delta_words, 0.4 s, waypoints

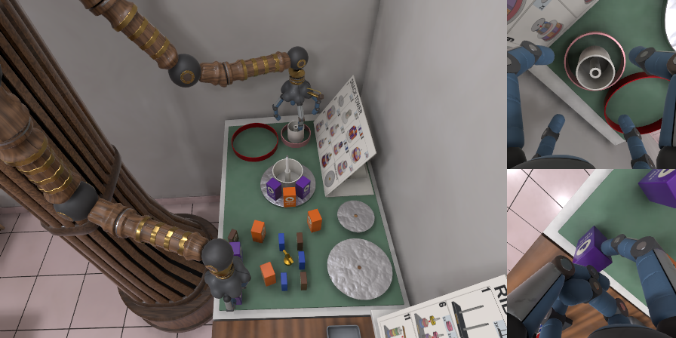R -168 1098 349, 0 100 0, 100 0 1, 0, tips 0 19 149, 32 0 180, 0 -24 109, -32 0 180. L 91 1047 1081, 0 100 0, 13 0 -99, 136, tips 0 78 178, 78 0 179, 0 -78 179, -78 0 179. Base. Camera 1195, -7 79 60, 100 9 0

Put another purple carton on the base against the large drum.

R right 0t500509489i483499493m500499505r516499493 L right 0 open 1t500500500i500500500m500500500r500500500 B500500500
